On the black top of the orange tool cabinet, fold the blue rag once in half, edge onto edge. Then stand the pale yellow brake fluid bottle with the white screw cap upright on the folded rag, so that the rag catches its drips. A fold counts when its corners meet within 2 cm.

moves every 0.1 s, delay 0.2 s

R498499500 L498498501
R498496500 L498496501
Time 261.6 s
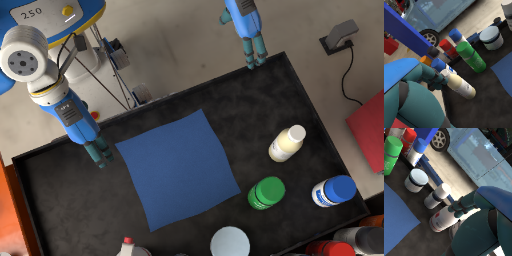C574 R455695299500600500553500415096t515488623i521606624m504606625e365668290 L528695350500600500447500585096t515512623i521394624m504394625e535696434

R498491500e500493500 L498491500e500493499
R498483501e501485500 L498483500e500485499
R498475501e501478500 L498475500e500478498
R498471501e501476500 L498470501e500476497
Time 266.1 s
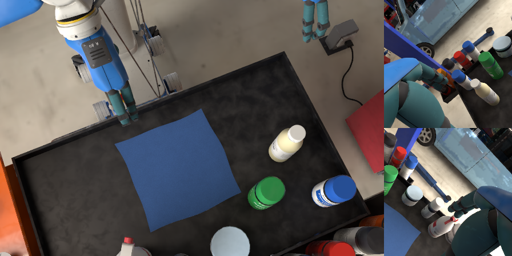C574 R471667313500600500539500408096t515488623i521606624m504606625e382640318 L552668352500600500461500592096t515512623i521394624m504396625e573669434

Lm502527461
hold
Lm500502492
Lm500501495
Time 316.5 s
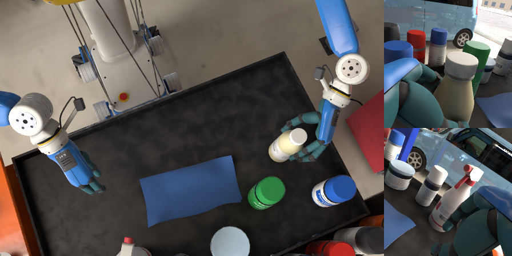C574 R450737283530595487540475412013t515527625i515567625m506543574e344688328 L565745308426564480474500597054t517483624i521412628m504416625e567699417

Li500504499m501519496
hold
L499496501
L499489501
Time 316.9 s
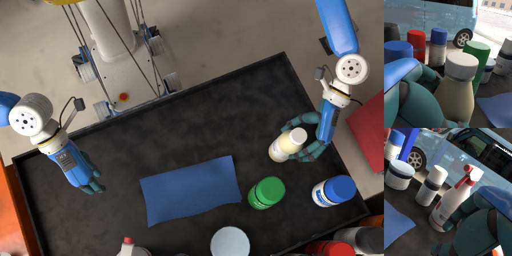C574 R450737283530595487540475412013t515527625i515567625m506543574e344688328 L565745308426564480474500597053t516484624i521416628m504417625e567699417

L498479500
L495468500
R498498502 L488464501
L474471501
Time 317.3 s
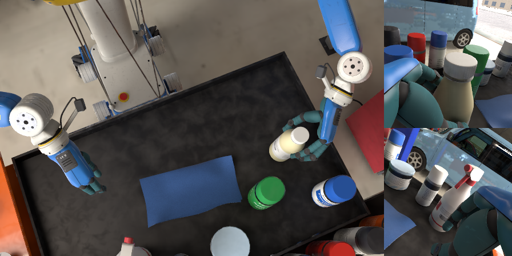C574 R451737283529595487540475412013t515527625i515567625m506543574e344688328 L565741308426564480474500597053t516484624i521416628m503417626e568698418

L459481500e505486507
L450489499e504488505
L449491498e503488500
L449494495
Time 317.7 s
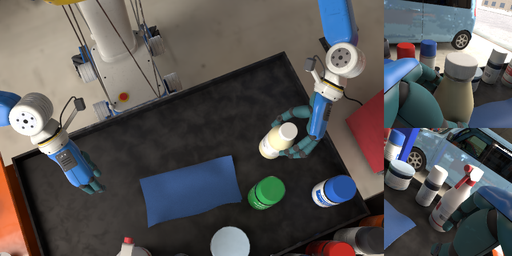C574 R450737283530595487540475412013t515527625i515567625m506543574e344688328 L554732308426564480474500597053t515484624i521416628m503417626e570692422

L450494491
L451496487
L454497482
L458499477e492494468
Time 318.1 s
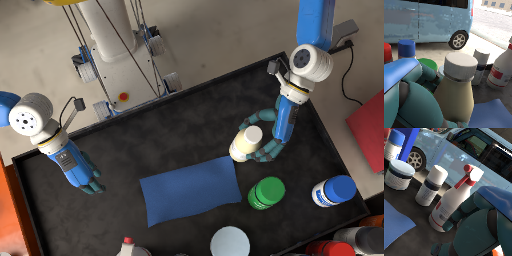C574 R450737283530595487540475412013t515527625i515567625m506543574e344688328 L534730305426564480474500597053t515484624i521416628m503416626e571687421

L461501473t499478496e489495463
L463501471e486497460
L465503471e484498461
L467504472
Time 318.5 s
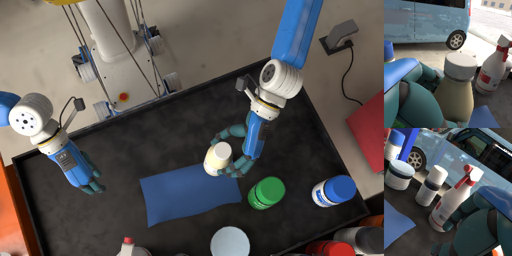C574 R450737283530595487540475412013t515527625i515567625m506543574e344688328 L518731295426564480474500597053t515484624i521416628m503416626e568685409

L471509477
L481514485
L490519493
L497518499
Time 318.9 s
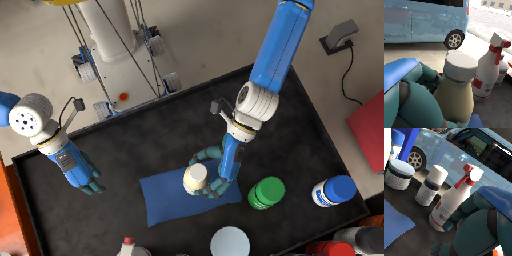C574 R450737283530595487540475412013t515527625i515567625m506543574e344688328 L506735284426564481474500597053t514484624i521416628m503416626e562685395

L500515502
L500507503
hold
hold
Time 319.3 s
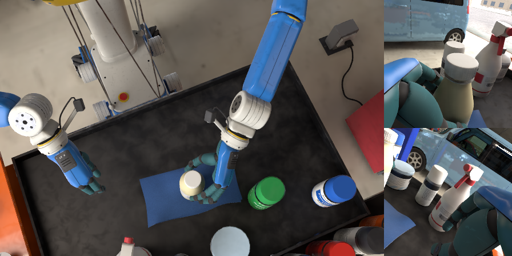C574 R450737283530595487540475412013t515527625i515567625m506543574e344688328 L504743282426564480474500597053t514484624i521416628m503416626e559690392

hold
hold
hold
L501497502
